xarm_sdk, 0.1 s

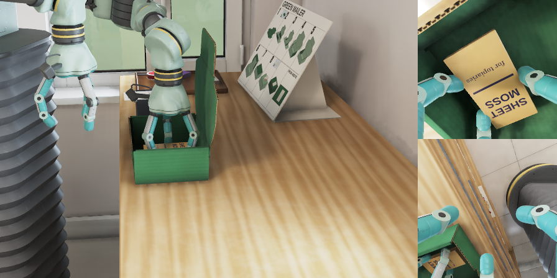R 444 -240 950, 0 0 -100, -87 50 0, 74, tips 0 -45 147, 39 23 146, -39 22 147. L 573 -60 833, 0 -1 -100, -42 91 -1, 59, tips 0 46 147, 26 -21 145, -26 -21 145. Base. Camera 1042 -1345 1355, -27 90 -34, 96 28 0
right.set_servo_cartesian([444.5, -239.6, 950.3, 179.9, 0.1, -119.9])
right.set_gripper_position(441)
right.move_thumb(0.0, -44.5, 146.9)
right.move_index(38.6, 22.7, 146.4)
right.move_middle(-39.5, 22.1, 146.6)
left.set_servo_cartesian([572.7, -60.0, 832.6, -179.6, 0.1, -155.2])
left.set_gripper_position(356)
left.move_thumb(0.0, 45.7, 146.5)
left.move_index(26.5, -21.2, 145.0)
left.move_middle(-26.4, -20.9, 145.0)
base.move(0.0, 0.0, 0.0)

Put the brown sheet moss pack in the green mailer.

right.set_servo_cartesian([444.5, -239.4, 950.3, 179.9, 0.1, -119.9])
right.set_gripper_position(443)
right.move_thumb(0.0, -44.6, 147.0)
right.move_index(38.4, 22.9, 146.2)
right.move_middle(-40.0, 22.1, 146.5)
left.set_servo_cartesian([573.2, -59.4, 824.0, -179.6, 0.1, -155.2])
left.set_gripper_position(270)
left.move_thumb(0.0, 28.2, 143.1)
left.move_index(21.0, -12.1, 142.9)
left.move_middle(-20.9, -11.8, 142.9)
